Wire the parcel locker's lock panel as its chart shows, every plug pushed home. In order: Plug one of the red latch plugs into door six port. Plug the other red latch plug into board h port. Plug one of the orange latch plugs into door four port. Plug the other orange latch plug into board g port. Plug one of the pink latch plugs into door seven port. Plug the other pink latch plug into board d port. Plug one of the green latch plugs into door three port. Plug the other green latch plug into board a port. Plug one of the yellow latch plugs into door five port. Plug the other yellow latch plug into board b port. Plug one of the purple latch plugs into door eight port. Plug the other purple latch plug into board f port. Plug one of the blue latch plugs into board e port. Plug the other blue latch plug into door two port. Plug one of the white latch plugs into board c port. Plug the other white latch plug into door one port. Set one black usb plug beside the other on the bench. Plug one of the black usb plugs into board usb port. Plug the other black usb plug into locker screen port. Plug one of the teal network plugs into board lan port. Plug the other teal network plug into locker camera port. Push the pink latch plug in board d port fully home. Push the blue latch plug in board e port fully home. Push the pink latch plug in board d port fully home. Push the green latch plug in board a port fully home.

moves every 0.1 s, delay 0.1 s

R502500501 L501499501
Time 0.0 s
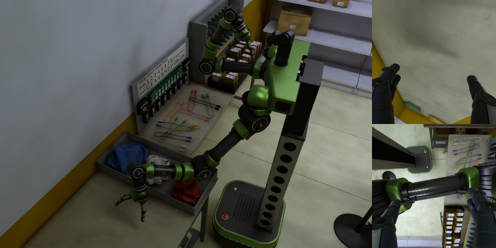C542 R579716645500600500408500538126t500425646i512574647m488574647e537741660 L435834466456588481584533458126t500575645i512426647m488426647e524803510

hold
hold
hold
L502498500
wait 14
R502498500 L501497501
R502494500e500496500 L501493501e499494500
R502488501e500490500 L501487500e499487500
R502481501e500483500 L501480500e499480500
R502475501e500477500 L501474500e499475500
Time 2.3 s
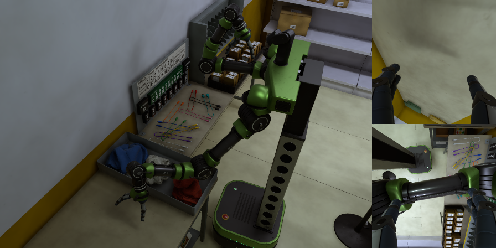C542 R579713645500600500408500538126t500425646i512574647m488574647e537738660 L435831466456588481584533458126t500575645i512426647m488426647e524800510

R502469501e500471500 L502468501e498472500
R502468501e500470500 L502467501e498471500
R502470501e500471500 L501468501e498471500
R502472501e500474500 L501471500e498472500
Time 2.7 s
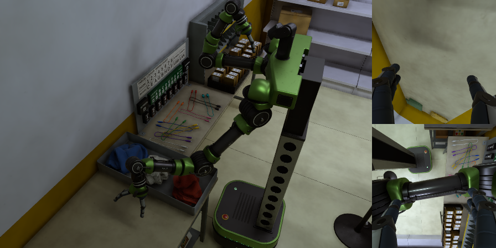C542 R579702645500600500408500538126t500425646i512574647m488574647e537728660 L435820466456588481584533458126t500575645i512426647m488426647e523791510

R502474500e500476500 L501473500e499473500
R502474500e500475500 L501473500e499473500
R502474500e500476500 L501473501e499473500
R502473501e500475500 L502472501e499473500
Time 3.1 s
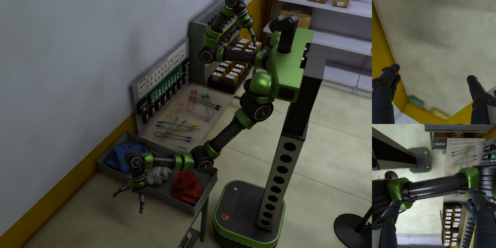C542 R579694645500600500408500538126t500425646i512574647m488574647e537719660 L435812466456588481584533458126t500575645i512426647m488426647e523782509

R502474501e500476500 L502472501e499473500
R502473501e500475500 L502472501e499473500
R502475501e500476500 L501473500e499473500
R502474501e500476500 L501473500e499473500
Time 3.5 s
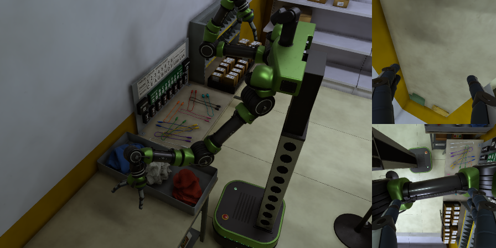C542 R579686645500600500408500538126t500425646i512574647m488574647e537710660 L435804466456588481584533458126t500575645i512426647m488426647e523774510

R502474501e500476500 L501473500e499473500
R502474501e500476500 L502473501e499473500
R502474501e500476500 L502473501e499473500
R502475501e500477500 L502473501e499473500
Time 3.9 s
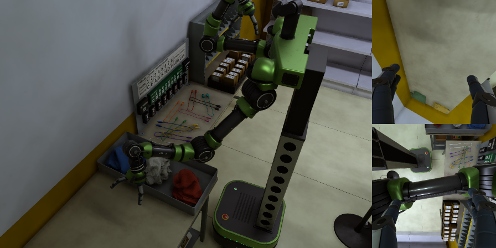C542 R579678645500600500408500538126t500425646i512574647m488574647e537702660 L435796466456588481584533458126t500575645i512426647m488426647e523765509

R502474501e500476500 L501473501e499473500
R502475501e500477500 L501474500e499473500
R502478500e500479500 L501477500e500473500
R502483500e501485500 L502482500e500477501
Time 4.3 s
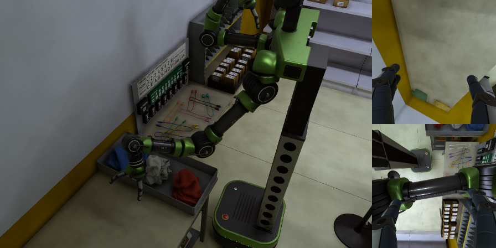C542 R579669645500600500408500538126t500425646i512574647m488574647e537694660 L435787466456588481584533458126t500575645i512426647m488426647e523757509

L502489501e500485501
R502495501 L502494501
hold
hold
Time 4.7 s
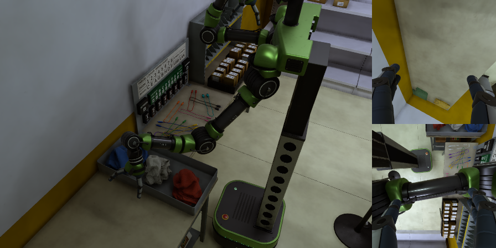C542 R579666645500600500408500538126t500425646i512574647m488574647e537692660 L435784466456588481584533458126t500575645i512426647m488426647e524753510

hold
hold
Rt500502500i500498500m500498500 L509499505500503503500t500497500i500503500m500503500
Rt500511500i500489500m500489500 L518500511500506505500t500489500i500511500m500511500
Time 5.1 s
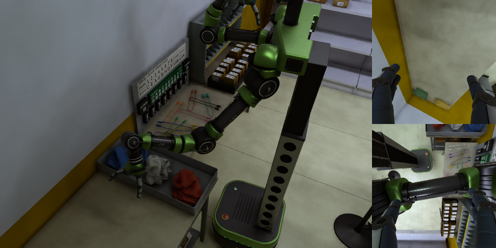C542 R579666645500600500408500538126t500425646i512573647m488573647e537691660 L435784466455587481584534458126t500575646i512427647m488427647e524754510

Rt500512500i500488500m500488500 L531501520500510507500t500488500i500512500m500512500
Rt500511499i500489499m500489499 L542501527501515507500t500489500i500511500m500511500
Rt500510499i500490499m500490499 L553503535503521505500t500489500i500511500m500511500
Rt500511500i500489500m500489500 L560504540504527503500t500489500i500511500m500511500
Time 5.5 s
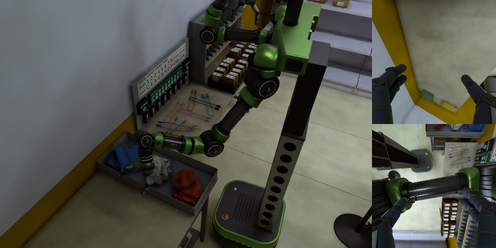C542 R579666645500600500408500538102t500439645i512559647m488559647e537691660 L447785474447584490574540446103t500561646i512441647m488441647e539765514

Rt500512500i500488500m500488500 L564504542505533500500t500489500i500511500m500511500
Rt500513500i500487499m500487499 L566504544504537498500t500489500i500511500m500511500
Rt500512496i500488495m500488495 L566504544504541496500t500489496i500511495m500511495
Rt500512490i500488489m500488489 L566504545503543496500t500489492i500511491m500511491
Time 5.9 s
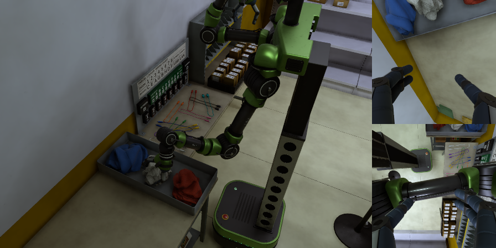C542 R579666645500600500408500538072t500454645i512544645m488544645e537691660 L468786489449584515548543424075t500547645i512455646m488455646e559774520

Rt500513484i500487485m500487485 L566504545502545495500t500488486i500513485m500513485
Rt500511488i500489489m500489489 L566504545501547495500t500488487i500512488m500512488
Rt500511493i500489494m500489494 L565504545500548495500t500489491i500511492m500511492
Rt500511497i500490498m500490498 L565505545499548495500t500489496i500510497m500510497
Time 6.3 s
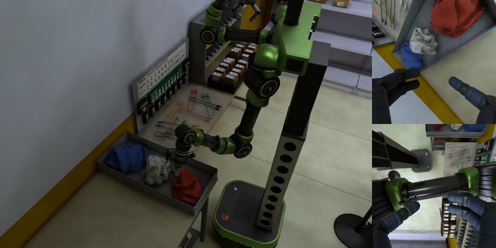C542 R579666645500600500408500538043t500469630i512529631m488529631e537691660 L489788504467586538506542410045t500532631i512470632m488470632e575777526

Rt500506499i500494499m500494499 L564505545499546496500t500490498i500506499m500506499
Rt500506500i500494500m500494500 L563505544499544496500t500494500i500505500m500505500
Rt500503500i500498500m500498500 L558504540500539496500t500495500i500505500m500505500
Rt500505498i500496499m500496499 L551503536500533497500t500499500i500501500m500501500
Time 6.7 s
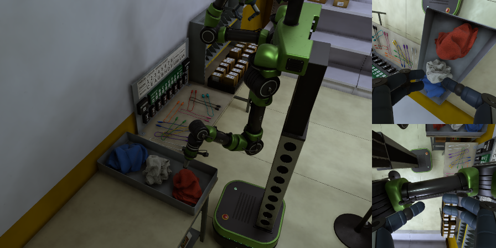C542 R579666645500600500408500538027t500477630i512522631m488522631e537692660 L510790519493588547464542417029t500523630i512477631m488477631e590778532

Rt500503500i500497500m500497500 L542503529500525497500t500495498i500503499m500503499
Rt500505498i500496499m500496499 L533502523500519498500t500498500i500503500m500503500
Rt500500501i500499500m500499500 L521501514t500496498i500504499m500504499
L511500507501506499500t500493497i500506498m500506498
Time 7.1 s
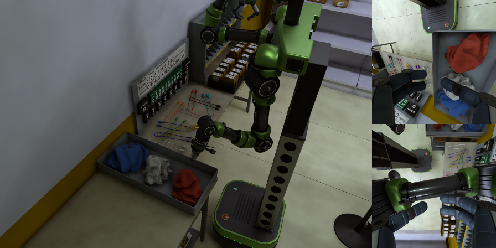C542 R579666645500600500408500538020t500481628i512518630m488518630e537692660 L522791527507588546446542428022t500519629i512481630m488481630e600776534

Lt500501500i500501500m500501500
Li500499501m500499501
Lt500504502
hold
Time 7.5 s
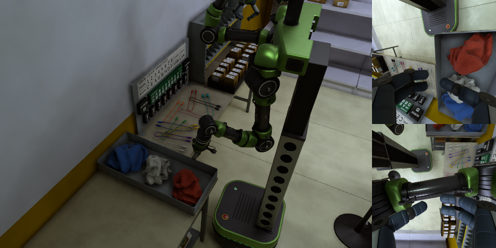C542 R579666645500600500408500538022t500480629i512519630m488519630e537692660 L523791528509588547444543429021t500520629i512481631m488481631e601776534

hold
hold
R503499500 L502499500
R504499499
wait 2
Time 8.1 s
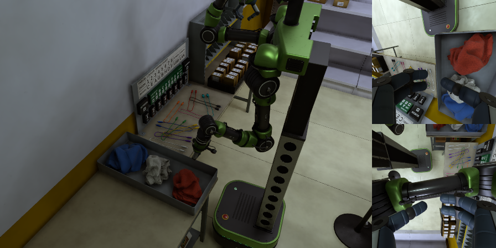C542 R579666645500600500408500538022t500480629i512519630m488519630e537691660 L523791528509588547444543429022t500520629i512481631m488481631e601776534

hold
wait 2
R503500500499499499500
R505500499499498498500
R508501498497497496500
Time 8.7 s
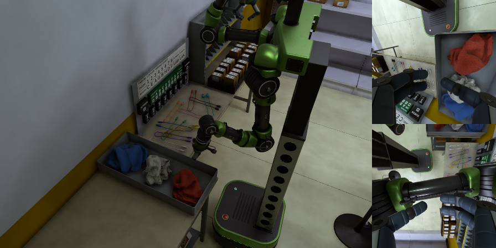C542 R580666645502600499407502537022t500480629i512519630m488519630e537691660 L523791528509588547444543429022t500520629i512481631m488481631e601776534

R511501497496496493500
R515502496494494490500
R519501496493493488500
R522500495491491486500
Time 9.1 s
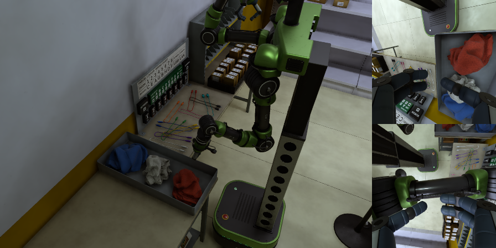C542 R585666644513599493406514530022t500480629i512519630m488519630e537695661 L523791528509588547444543429022t500520629i512481631m488481631e601776534

R525498495490490483500
R528496495488489480500
R530493495486489477500
R531489496484489475500
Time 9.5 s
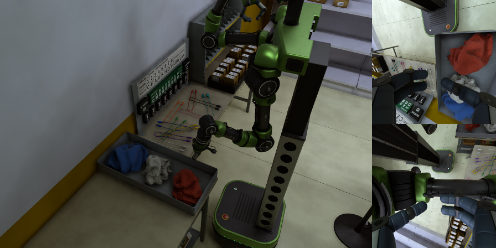C542 R593665642532593484408535517022t500480629i512519630m488519630e539703661 L523791528509588547444543429022t500520629i512481631m488481631e601776534

R531484498482489473500
R531478499481489470500
R529472501480489467500
R525467503479490465500
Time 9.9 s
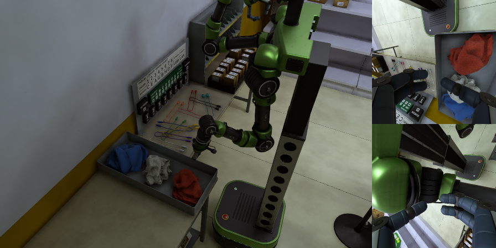C542 R605657641566569471427568493022t500480629i512519630m488519630e542714661 L523791528509588547444543429022t500520629i512481631m488481631e601776534

R519461505477492462500
R512456507477494460500
R503452509477496458500
R493450510478498455500
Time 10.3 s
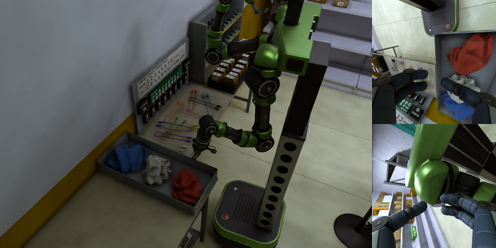C542 R609644643588531464458586471022t500480629i512519630m488519630e548727660 L523791528509588547444543429022t500520629i512481631m488481631e601776534

R481450511479500453500
R468452511481502451500
R455457510483504449500
R442464508486506447500
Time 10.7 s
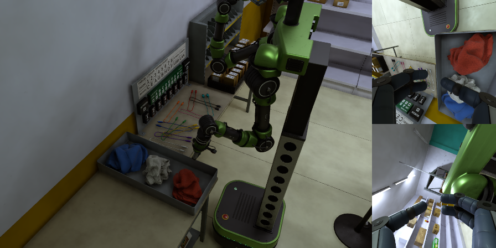C542 R598625647586466463511585449022t500480629i512519630m488519630e557742657 L523791528509588547444543429022t500520629i512481631m488481631e601776534

R431475504490507446500
R422488499494508445500
R416503494499509445500
R412519488504509445500
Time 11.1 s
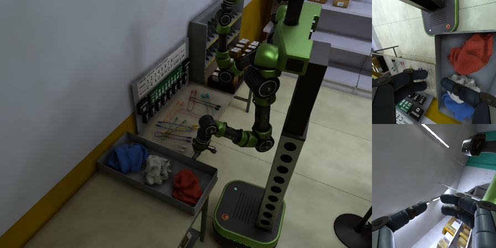C542 R571620647547421460553561441022t500480629i512519630m488519630e570757653 L523791528509588547444543429022t500520629i512481631m488481631e601776534

R412537483509508445500
R414556485513509445500
R423574499517513448500
R439583521519516454500
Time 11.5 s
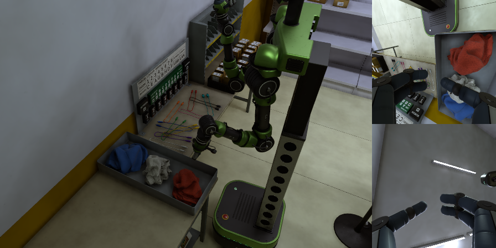C542 R541638644490416447574530439022t500480629i512519630m488519630e588768649 L523791528509588547444543429022t500520629i512481631m488481631e601776534

R460583541519518462500
R480579552518517470500
R497575554517515475500
R510573551516513479500
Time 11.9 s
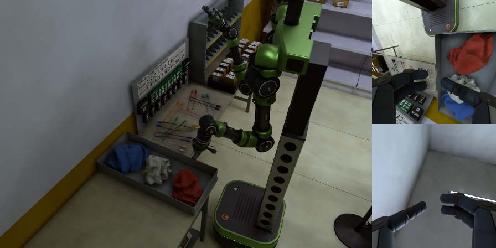C542 R533661658456435438571518431022t500480630i512519630m488519630e605774650 L523791528509588547444543429022t500520629i512481631m488481631e600776534

R520574545517511481500
R521588539519512477500
R511609529521513466500
R500622520519514457500
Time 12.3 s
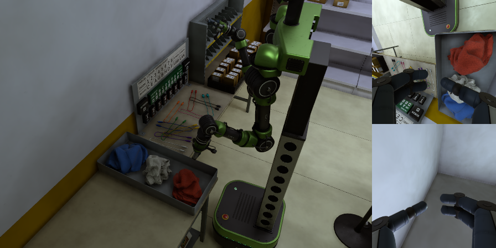C542 R537691672433463436564514425022t500480630i512519630m488519630e618777645 L523791528509588547444543429022t500520629i512481631m488481631e600776534

R496624514515513452500
R500617510511512452500
R510610509508511453500
R521602507505510454500
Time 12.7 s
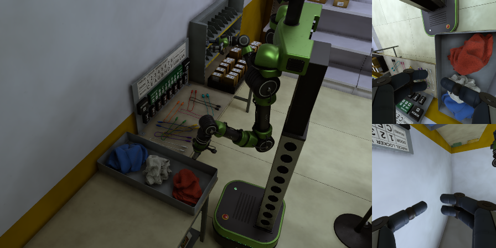C542 R536731676418513444555493417022t500480630i512519630m488519630e625778635 L523791528509588547444543429022t500520629i512481631m488481631e600776534

R531594506503510456500
R539585503501509458500
R545576501499509460500
R549567498498509462500
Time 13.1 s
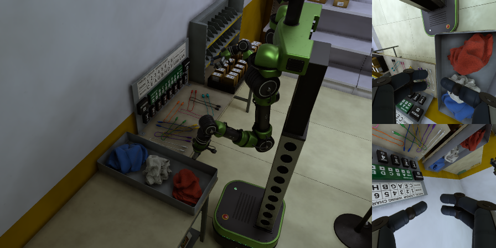C542 R549765678430555454535469411022t500480630i512519630m488519630e629778627 L523791528509588547444543429022t500520629i512481631m488481631e600776534

R550557497498509465500
R550548497498508468500
R548539497498507471500
R545531497499507474500
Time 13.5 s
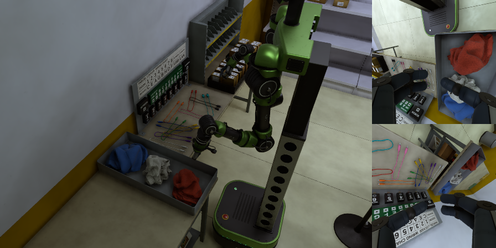C542 R564780678447573457515459410022t500480630i512519630m488519630e632777621 L523791528509588547444543429022t500520629i512481631m488481631e600776534

R542525497499506477500
R538519498500506480500
R534515498500505483500
R529511498500504485500
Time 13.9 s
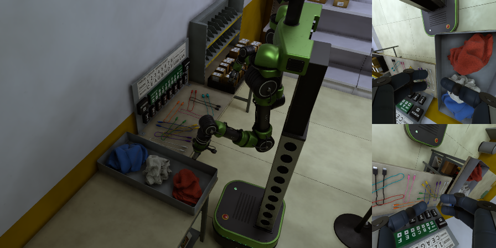C542 R577788677463584460499456410022t500480630i512519630m488519630e634777618 L523791528509588547444543429022t500520629i512481631m488481631e600776534

R524508498500504488500
R519506498500503490500
R514504499500502493500
R509502499
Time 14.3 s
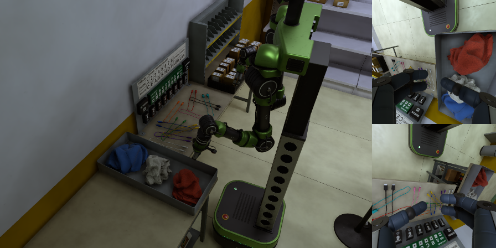C542 R585791676472588461490457410022t500480630i512519630m488519630e635776617 L523791528509588547444543429022t500520629i512481631m488481631e600776534

R505501499
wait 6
R500500500
hold
hold
hold
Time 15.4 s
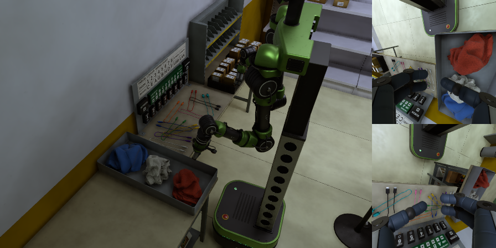C542 R585791676473588461489457410022t500480630i512519630m488519630e635776616 L523791528509588547444543429022t500520629i512481631m488481631e600776534

B502498499
B509494498
B518487496
R498501503 B527479493
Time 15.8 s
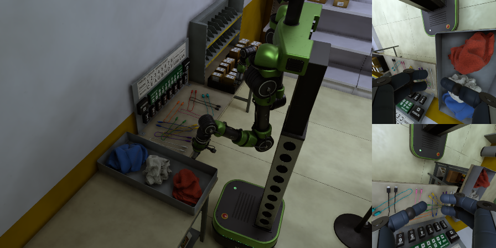C542 R584790679472588462489458410022t500480630i512519630m488519630e633776620 L521791531509588547444543430022t500520629i512481631m488481631e598776538

R497502505499500499500 B535473490
B542468488
B546464487
B549461487
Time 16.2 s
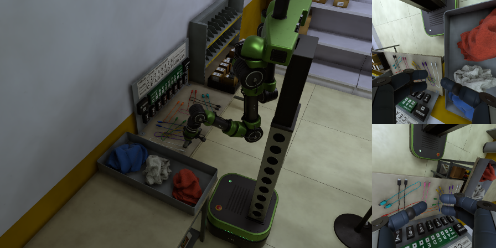C542 R576791701472588462485457411022t500480630i512519630m488519630e623776640 L508791555511588546441543431022t500520629i512481631m488481631e586776559

B551461487
B551461486
B549462486
B545465488
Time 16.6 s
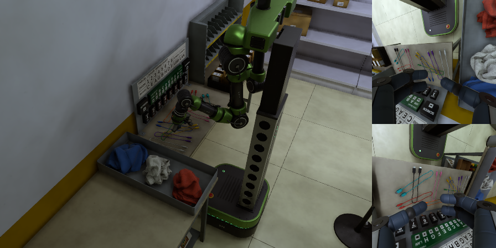C542 R568791728470588463482457412022t500480630i512519630m488519630e612776664 L494791585513588546439543434022t500520629i512481631m488481631e571776585

B540470490
B533475491
B525481493
B516487495
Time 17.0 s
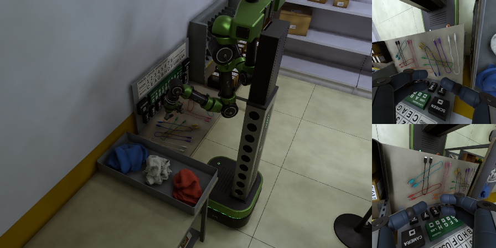C542 R562791747469588464479457412022t500480630i512519630m488519630e606776680 L484791607514588545437543436022t500520629i512481631m488481631e563776603

B507494498
hold
hold
hold
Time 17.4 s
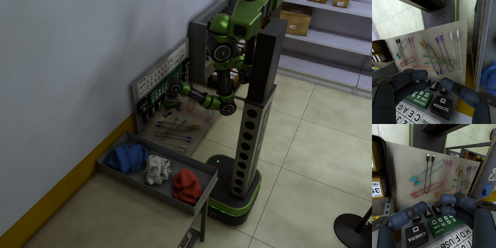C542 R563791747469588464479457412022t500480630i512519630m488519630e605776683 L484791607514588546437543436022t500520629i512481631m488481631e562776605

hold
hold
hold
hold
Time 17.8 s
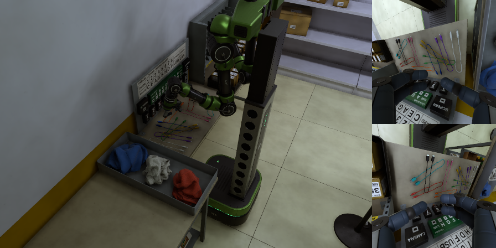C542 R562791748469588464479457412022t500480630i512519630m488519630e605776683 L484791607514588545437543436022t500520629i512481631m488481631e562776605

hold
hold
L502504509500504499500
L504510521499508498500
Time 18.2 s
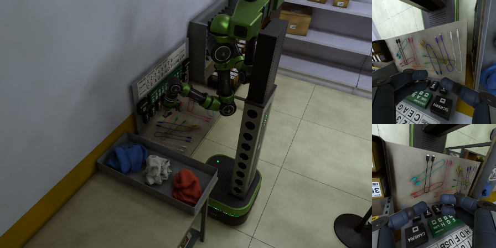C542 R563791748469588464479457412022t500480630i512519630m488519630e605776683 L484791608514588545436543436022t500520629i512481631m488481631e562776605

L506517536498513498500
L508522547498516498500
L510527558497520499500
L512531566496522501500
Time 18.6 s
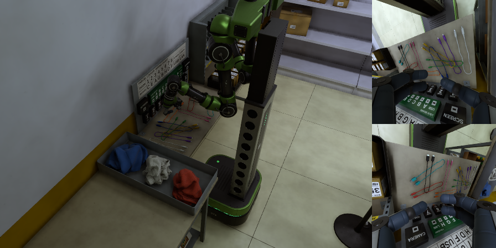C542 R562791748469588464479457412022t500480630i512519630m488519630e605776683 L486798622524589540427543447022t500520629i512481631m488481631e564776600

L514533572496523504500
L515534574496522506500
L515534575497521509500
L515535575498520511500
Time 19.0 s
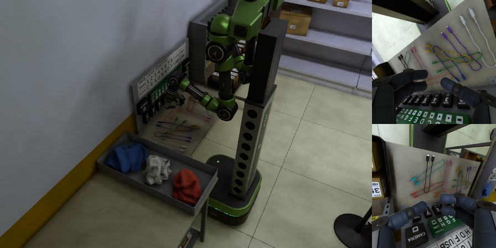C542 R562791748469588464479457412022t500480630i512519630m488519630e605776683 L491809645528592527414536465022t500520629i512481631m488481631e560776592

L515535575500518512500
L515535575501516513500
L515535574503514513500
L516534574504513513500
